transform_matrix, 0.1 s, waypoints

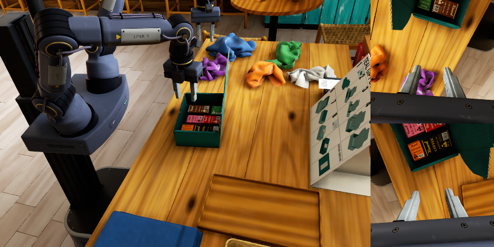R 497 -153 255, 0 4 -100, 96 -27 -1, 45. L 515 231 278, -4 -6 -100, -98 -18 5, 40. Base. Camera 679 -961 808, -18 76 -63, 98 17 -9
right matrix: 0.271 0.963 -0.002 0.497 0.962 -0.270 0.041 -0.153 0.039 -0.013 -0.999 0.255; gripper: 0.045
left matrix: 0.180 -0.983 -0.039 0.515 -0.982 -0.177 -0.058 0.231 0.050 0.049 -0.998 0.278; gripper: 0.040
base: 0.000 0.000 0.000

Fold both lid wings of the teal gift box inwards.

right matrix: 0.024 0.998 -0.065 0.565 0.998 -0.020 0.067 -0.173 0.065 -0.067 -0.996 0.263; gripper: 0.041
left matrix: 0.005 -0.997 -0.072 0.581 -0.998 0.000 -0.066 0.190 0.066 0.073 -0.995 0.265
base: -0.001 0.001 0.000
